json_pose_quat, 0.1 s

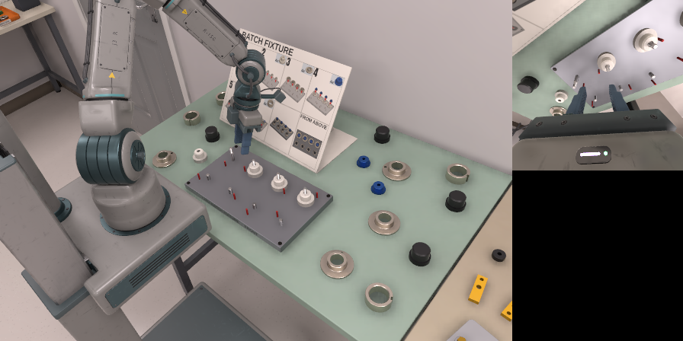R 388 -19 114, -23 11 -97, -42 -91 0, 43. Base. Camera -169 -729 850, 47 56 -68, 68 -72 -12
{"arm": {"position": [0.388, -0.019, 0.114], "rotation": [0.027, -0.968, 0.214, 0.127], "gripper": 0.043}, "base": [0.000, 0.000, 0.000]}

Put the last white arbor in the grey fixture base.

{"arm": {"position": [0.374, 0.039, 0.112], "rotation": [0.016, -0.984, 0.138, 0.110]}}
